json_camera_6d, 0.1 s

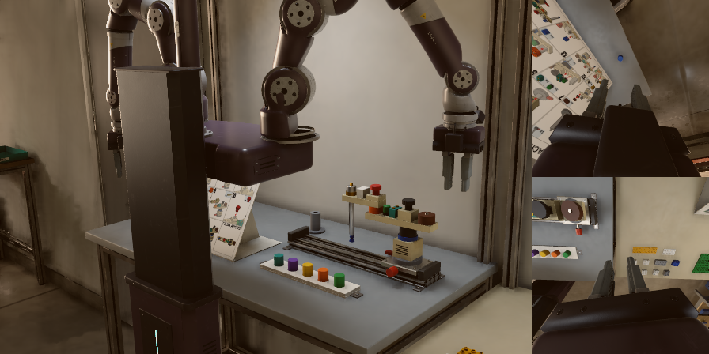R 404 15 1285, 4 97 25, 85 10 -52, 25. L -401 -14 1781, 5 97 24, -99 7 -8, 43. Base. Camera 623, -3 -97 -24
{"right": {"position": [0.404, 0.015, 1.285], "rotation": [0.528, -0.228, 0.818, 0.848, 0.100, -0.520], "gripper": 0.025}, "left": {"position": [-0.401, -0.014, 1.781], "rotation": [0.095, 0.237, -0.967, -0.994, 0.070, -0.081], "gripper": 0.043}, "base": [0.000, 0.000, 0.000]}

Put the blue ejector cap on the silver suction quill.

{"right": {"position": [0.404, 0.015, 1.286], "rotation": [0.528, -0.226, 0.819, 0.848, 0.100, -0.520], "gripper": 0.025}, "left": {"position": [-0.403, 0.040, 1.794], "rotation": [0.233, 0.228, -0.945, -0.972, 0.091, -0.217], "gripper": 0.043}, "base": [0.000, 0.000, 0.000]}
